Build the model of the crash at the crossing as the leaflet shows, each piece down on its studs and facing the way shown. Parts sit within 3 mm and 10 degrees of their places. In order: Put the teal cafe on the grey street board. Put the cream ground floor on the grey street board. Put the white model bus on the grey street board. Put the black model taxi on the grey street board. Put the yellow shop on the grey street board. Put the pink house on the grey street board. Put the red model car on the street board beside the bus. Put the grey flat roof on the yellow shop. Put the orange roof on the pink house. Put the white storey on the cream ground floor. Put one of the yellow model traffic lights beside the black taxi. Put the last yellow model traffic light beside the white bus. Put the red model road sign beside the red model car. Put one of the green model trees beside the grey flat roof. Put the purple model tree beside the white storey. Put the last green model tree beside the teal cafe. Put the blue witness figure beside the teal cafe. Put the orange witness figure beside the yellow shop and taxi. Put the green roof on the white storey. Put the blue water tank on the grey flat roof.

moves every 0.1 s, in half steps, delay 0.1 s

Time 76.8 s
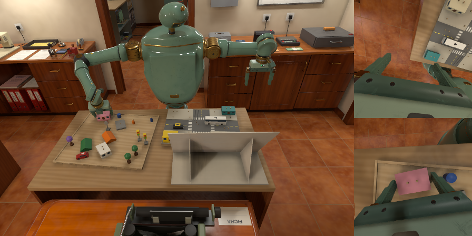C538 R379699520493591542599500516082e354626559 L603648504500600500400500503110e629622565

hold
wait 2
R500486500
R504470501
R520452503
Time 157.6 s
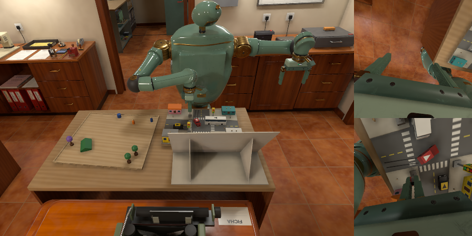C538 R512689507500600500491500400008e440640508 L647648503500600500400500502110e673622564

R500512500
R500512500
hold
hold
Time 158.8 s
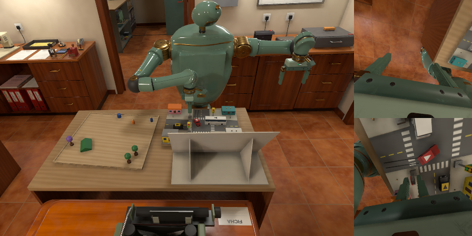C538 R512689507500600500491500400021e440640507 L647648503500600500400500502110e673622564

R474454475499512498500
R452472453500520494500
R437490434500528492500
R428498426498532491500
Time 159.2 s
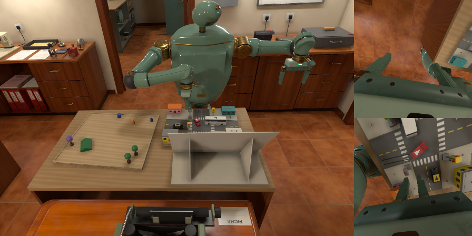C538 R506680502502600499483500401021e434635510 L648648503500600500400500502110e673622564

R426498421498534493521
R424498420496534493500
R424500420496532493500
R422500420496534493500
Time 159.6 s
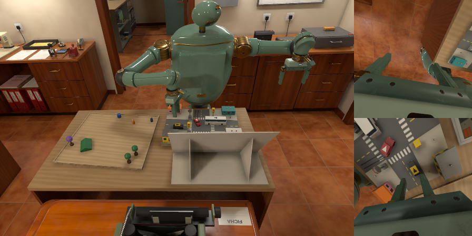C538 R490680485508600497459501409042e422635519 L647648503500600500400500502110e673622564

R422500418494534492500
R422498418493534494500
R422498418493534494500
R424500418493534494500
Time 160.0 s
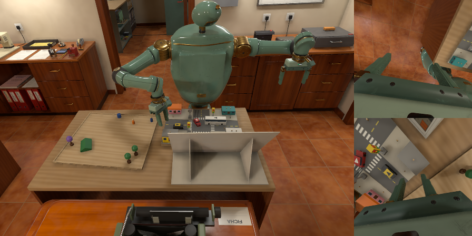C538 R473680468512599491438501421042e417635524 L647648503500600500400500502110e673622564

R424500418491534494500
R424500418491534496500
R423498416491534496500
R425498416491534496500
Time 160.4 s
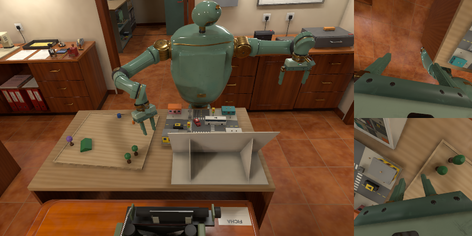C538 R456680451514598483420501439042e417636524 L647648503500600500400500502110e673622564

R424502418491534496500
R426506419490532497500
R436512430492528500500
R453516449494522500500
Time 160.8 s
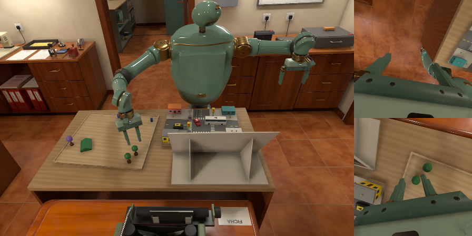C538 R439681434512596475408501460042e422635518 L647648503500600500400500502110e673622564

R475516471496512501500
R489508485
R499502496498502501500
hold
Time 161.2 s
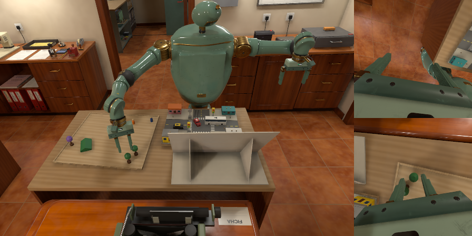C538 R432684426509595471405500470042e427635514 L647648503500600500400500502110e673622564

hold
hold
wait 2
R500506500
R502516501
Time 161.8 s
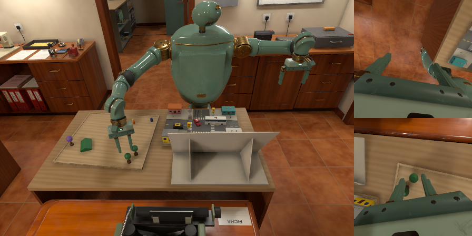C538 R432684426509595471404500471042e427636514 L647648503500600500400500502110e673622564

R502528499
R501538498
R500538500
R499534502
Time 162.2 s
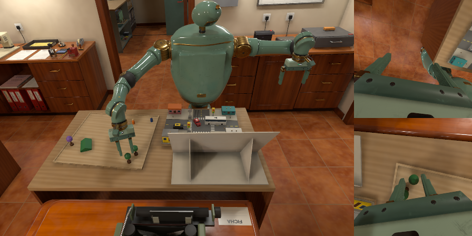C538 R432689426509595471404500471042e428638514 L647648503500600500400500502110e673622564

R499524502
R499516502
hold
hold
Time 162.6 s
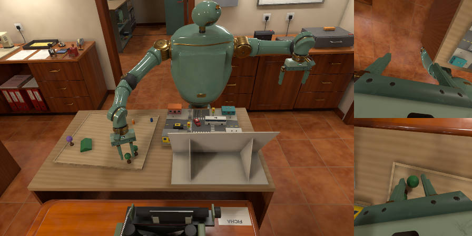C538 R432695426509595471404500471042e429641514 L647648503500600500400500502110e673622564

R500498500500500500478
hold
hold
hold
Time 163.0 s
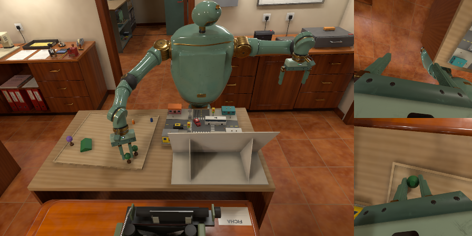C538 R432695426509595471404500471029e429641514 L647648503500600500400500502110e673622564

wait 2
R500484500
R502464501
R505434503500498500500
R512414509500494500500
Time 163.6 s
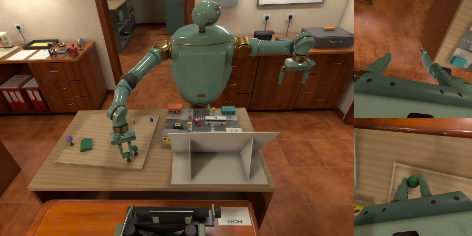C538 R433692426509595471404500471029e429639514 L647648503500600500400500502110e673622564

R532412519500484500500
R556428529500472500500
R581456538500460500500
R598484546502454499500
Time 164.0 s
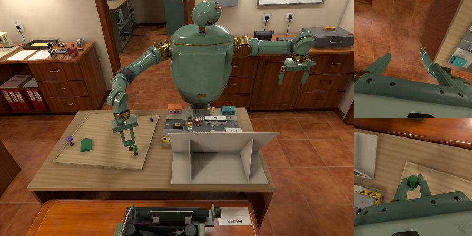C538 R440675429512595471408499460028e424633516 L647648503500600500400500502110e673621564

R607496550502450499500
R607500550501448498500
R608500553501448498500
R608500553502448501500
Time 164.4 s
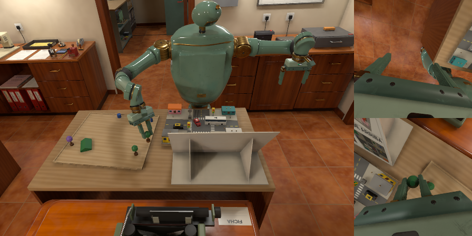C538 R461673438521595477428499431028e423633517 L647648503500600500400500502110e673621564

R608500553502448501500
R608502553501448498500
R606504552501448498500
R599512550500450500500
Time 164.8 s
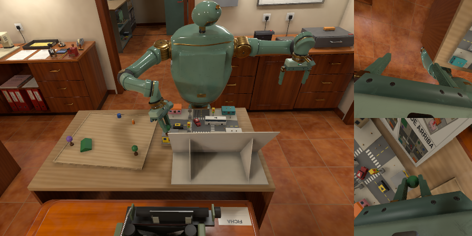C538 R484673449528595487459500409028e428634514 L647648503500600500400500502110e673621564

R583534540500460500500
R560556530501470498500
R533562517501484498500
R514554508500492500500
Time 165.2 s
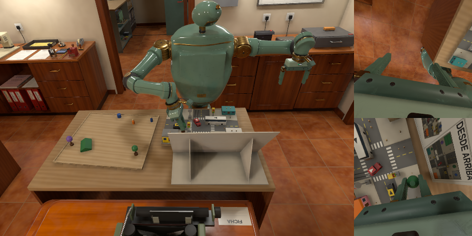C538 R502680457530595496488500401028e435638510 L648648503500600500400500502110e673621564

R503530503500498500500
R499510502
R500500500
R500500500
